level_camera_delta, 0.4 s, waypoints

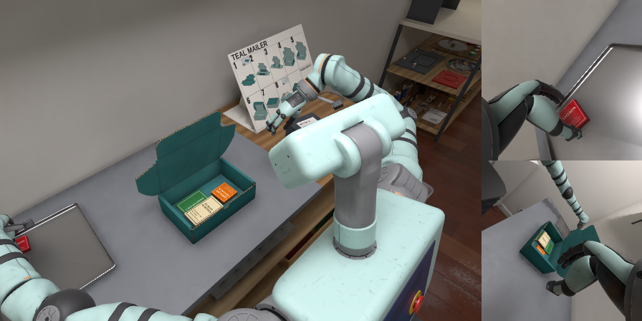R 109 531 698, -26 96 14, -81 -14 -56, 36, tips 12 15 104, 17 64 105, 4 64 105. L -581 688 434, -2 100 -2, 61 0 -79, 62, tips 13 -3 105, 17 -77 106, 4 -77 105. Base. Camera 1575, 0 68 73, 100 0 0

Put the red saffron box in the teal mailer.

R500500500500500500501t500500500i500500500m500500500 L498520498500500500501t500500500i500500500m500500500 B500500500
